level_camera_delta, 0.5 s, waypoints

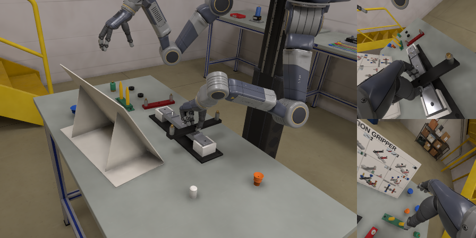R -227 339 1160, 0 100 0, -83 0 -55, 96, tips 15 -12 123, 21 106 124, 4 106 125, -13 107 122, -28 104 102. L 84 552 912, 2 100 1, 58 -1 -82, 24, tips 15 -30 124, 24 -69 126, 6 -69 125, -10 -42 56, -22 -42 51. Base. Camera 635, 2 50 87, 100 -5 0

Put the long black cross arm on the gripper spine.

R500500500500500500500 L501505500500500500485t503474491i498516495m500511496r500500500l500500500 B500500500
